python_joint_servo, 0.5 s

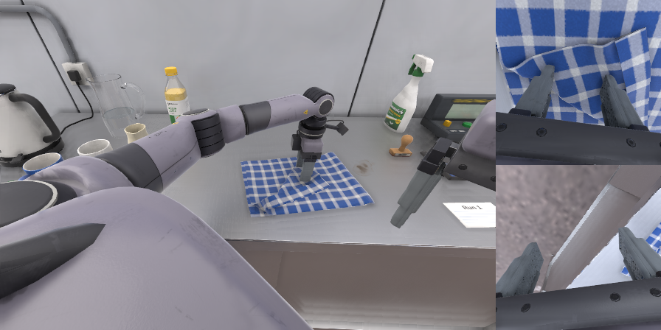R joints 116 9 -83 94 -63 99 -92, 341 5 241, 0 0 -100, 0 100 0, 94. L joints 77 34 -71 58 -105 95 -23, 575 311 19, -1 -1 -100, -70 -72 1, 58. Torso joints 384. Head 47 38. Camera 117 63 421, 54 58 -61, 73 -68 0
right.servo_j([2.026, 0.154, -1.445, 1.632, -1.104, 1.724, -1.598])
right.gripper.move(0.094)
left.servo_j([1.343, 0.588, -1.235, 1.006, -1.830, 1.650, -0.396])
left.gripper.move(0.058)
torso.move(0.384)
head.move(0.822, 0.660)

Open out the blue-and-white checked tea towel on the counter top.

right.servo_j([2.025, 0.152, -1.446, 1.628, -1.105, 1.725, -1.601])
left.servo_j([1.333, 0.582, -1.237, 0.990, -1.834, 1.634, -0.395])
